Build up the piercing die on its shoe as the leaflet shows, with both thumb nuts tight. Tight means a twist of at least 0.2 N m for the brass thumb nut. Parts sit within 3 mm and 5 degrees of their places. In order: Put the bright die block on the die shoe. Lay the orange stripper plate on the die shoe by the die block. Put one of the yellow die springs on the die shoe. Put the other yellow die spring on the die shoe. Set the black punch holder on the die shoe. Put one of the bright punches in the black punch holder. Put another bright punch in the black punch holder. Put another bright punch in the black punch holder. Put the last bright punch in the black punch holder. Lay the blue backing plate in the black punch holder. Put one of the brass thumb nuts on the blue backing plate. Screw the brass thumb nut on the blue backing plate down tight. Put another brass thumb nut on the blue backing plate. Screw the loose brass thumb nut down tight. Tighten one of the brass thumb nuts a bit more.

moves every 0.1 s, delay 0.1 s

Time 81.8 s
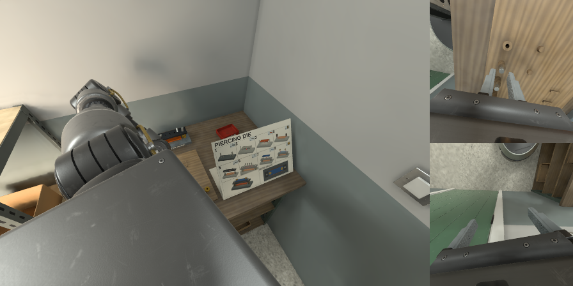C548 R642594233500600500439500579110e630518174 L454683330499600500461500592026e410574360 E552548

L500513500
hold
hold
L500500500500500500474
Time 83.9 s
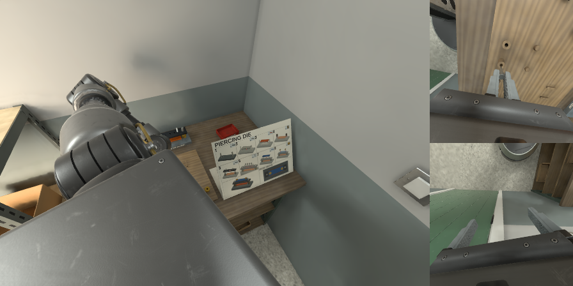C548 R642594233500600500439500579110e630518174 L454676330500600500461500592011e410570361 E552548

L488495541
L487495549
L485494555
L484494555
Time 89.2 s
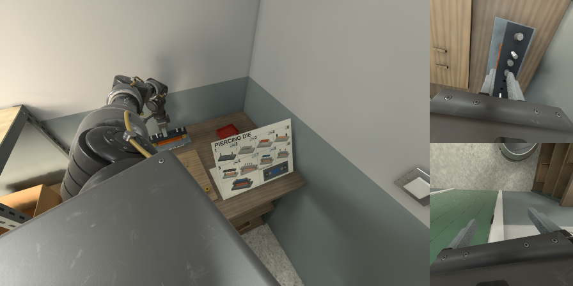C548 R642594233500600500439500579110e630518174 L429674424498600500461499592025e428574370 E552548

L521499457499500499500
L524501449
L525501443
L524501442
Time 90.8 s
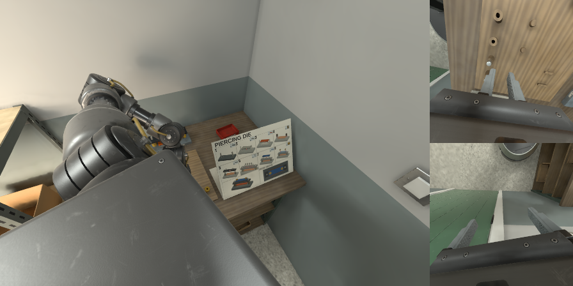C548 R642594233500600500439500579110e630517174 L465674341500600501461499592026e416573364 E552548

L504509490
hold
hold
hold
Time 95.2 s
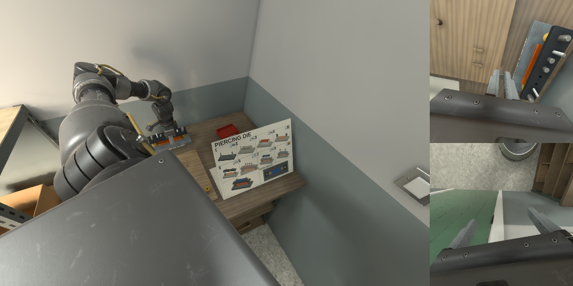C548 R642593233500600500439500579110e630517174 L442667407500600499462501592011e413562365 E552548

L484496543500500501500e532518515
L487497534e534512515
L489497531500500501500e543511515
L490500524e549515515
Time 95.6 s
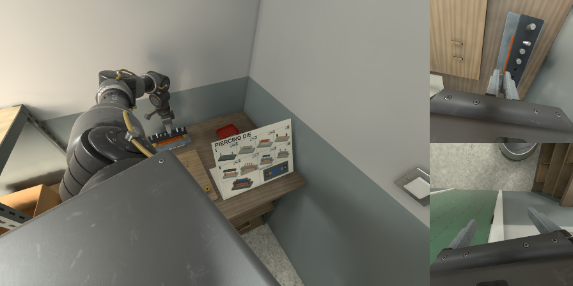C548 R642594233500600500439500579110e630517174 L436666423500600498462502592011e425570369 E552548

L494503518e551515512
L496508512e543515507
L497505510
L498502506
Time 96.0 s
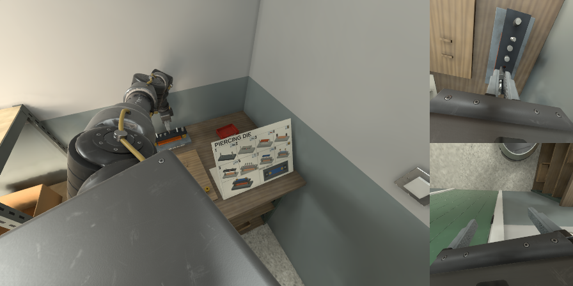C548 R642593233500600500439500579110e630517174 L433667430499600498462502592011e446577374 E552548

hold
hold
hold
L500502501501500501500
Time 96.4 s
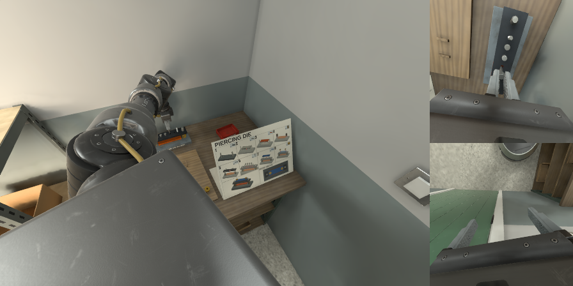C548 R642593233500600500439500579110e630517174 L433668431499600498462501592011e448577374 E552548

L500505502
L500509501501500501500
L499512500
L500518500
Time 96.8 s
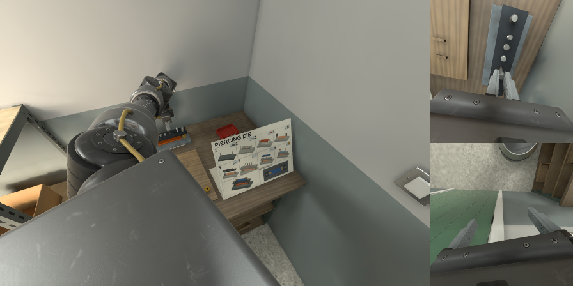C548 R642593233500600500439500579110e630517174 L433670432498600499462500592011e448579374 E552548

L500522500
L499520499
L499514499
L499507499
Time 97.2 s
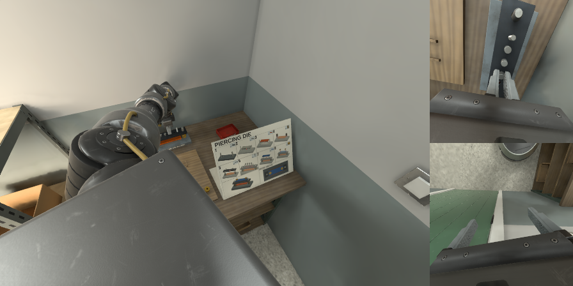C548 R642593233500600500439500579110e630517174 L433678432498600500462499592011e450586372 E552548

hold
hold
hold
L500502500499500500514
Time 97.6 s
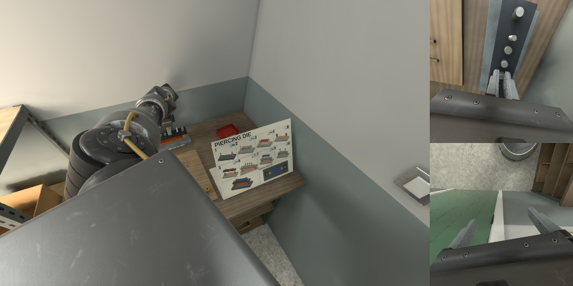C548 R642594233500600500439500579110e630517174 L433679432498600500462499592011e450586372 E552548

hold
hold
hold
L500498499
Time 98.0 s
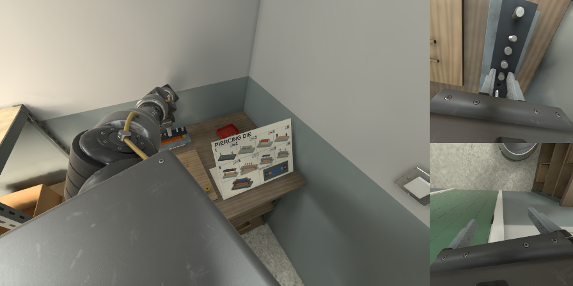C548 R642593233500600500439500579110e630517174 L433679432498600499462500592025e451587371 E552548

L501488496e484476506
L503480491e465460507
L509482482
L515491473
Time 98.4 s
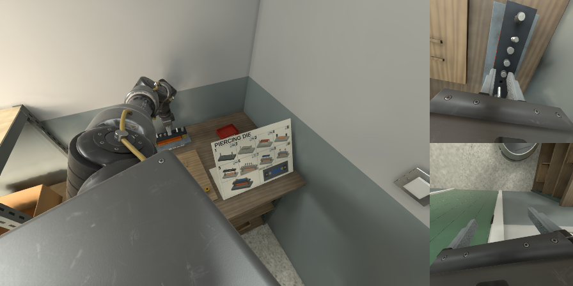C548 R642594233500600500439500579110e630517174 L434675429498600499462500592025e444579373 E552548

L517496468
L520498462
L526500453
L529500447
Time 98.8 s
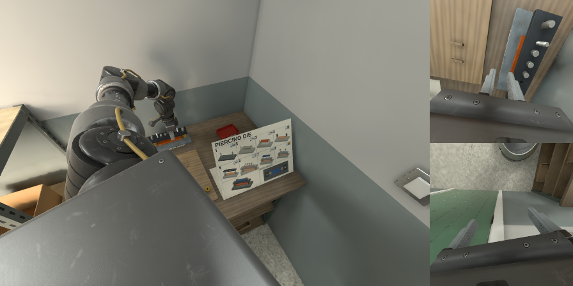C548 R642594233500600500439500579110e630517174 L441673416497600500462499592025e426568370 E552548

L529500445
L527501444499499499500
L528501444499499499504
L529501445
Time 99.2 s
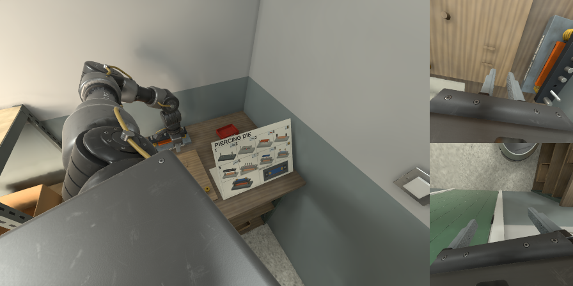C548 R642594233500600500439500579110e630518174 L452673394498600500461499592025e417563367 E552548

L528501446499500499500
L528501445499500499497
L528501446
L528501447
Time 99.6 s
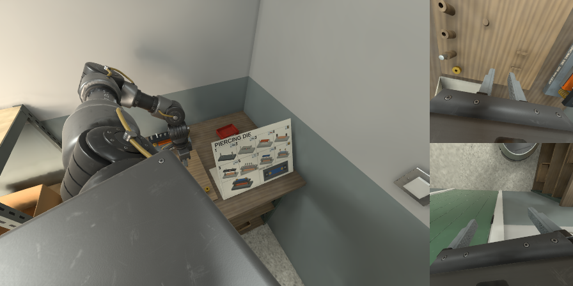C548 R642594233500600500439500579110e630517174 L463673372499600500461499592029e416564366 E552548

L528501447
L527500447
L527501447499500500500
L522505458e530523507
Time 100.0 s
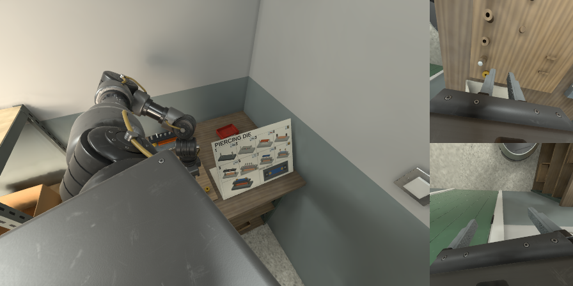C548 R642594233500600500439500579110e630517174 L475674350499600500461499592026e424571368 E552548

L514510473
L507509486
L502505495
hold
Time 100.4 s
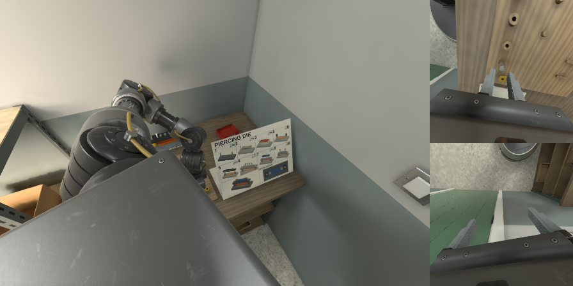C548 R642594233500600500439500579110e630517174 L480677340499600500461500592026e433579370 E552548

hold
hold
L500511501
L500522502501500500500
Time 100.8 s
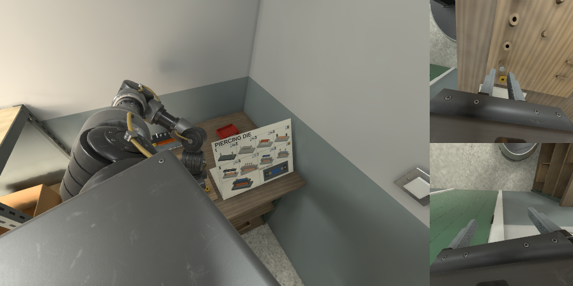C548 R642594233500600500439500579110e630518174 L480677340500600500461500592026e434579370 E552548

L499526502
L500521501
L500513501
hold
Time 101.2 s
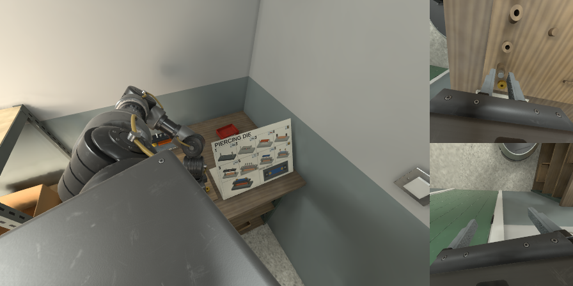C548 R642594233500600500439500579110e630517174 L480687341499600500461499592026e434584369 E552548

hold
L500499499500500500474
hold
hold
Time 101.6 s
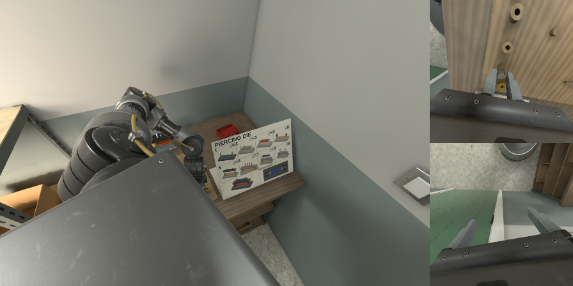C548 R642594233500600500439500579110e630517174 L480687341499600500461499592012e434585369 E552548

hold
L500499500
L500495500
L500489500
L500481500
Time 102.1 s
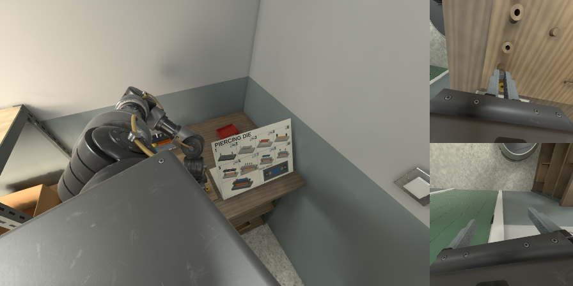C548 R642594233500600500439500579110e630517174 L480686341499600500461499592011e434584369 E552548

L500476500
L500477500
L500483499
L499491500
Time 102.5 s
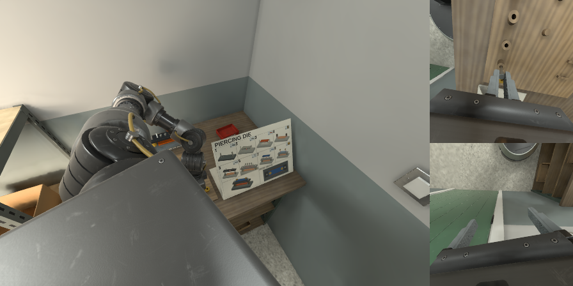C548 R642594233500600500439500579110e630518174 L480678341500600500461499592011e433580370 E552548

hold
hold
hold
L495498511
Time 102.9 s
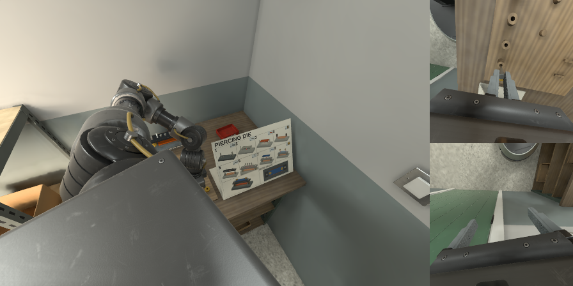C548 R642594233500600500439500579110e630517174 L480676341499600500461499592011e433579370 E552548

L490497523
L483495538
L479495546
L477494551
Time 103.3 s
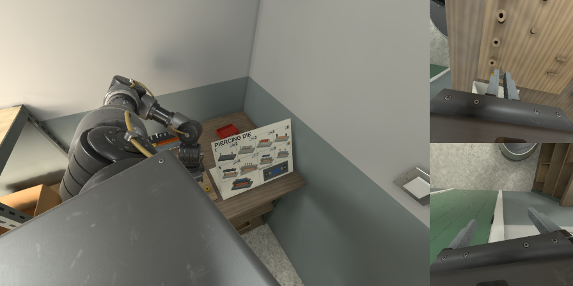C548 R642594233500600500439500579110e630517174 L476675349499600500461499592011e427574369 E552548

L477494552
L477493552
L478493552501500500500
L478494552
